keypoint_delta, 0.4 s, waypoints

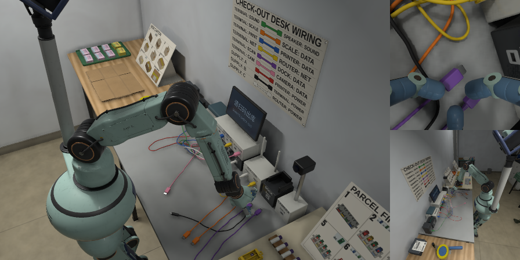R 216 1079 835, 41 87 29, 86 -25 -45, 24, tips 0 -20 132, 17 10 132, -17 10 133. Base. Camera 1112, 0 63 77, 100 0 0

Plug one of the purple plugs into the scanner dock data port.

R495516507509500491504500484t500500500i500501500m500500500
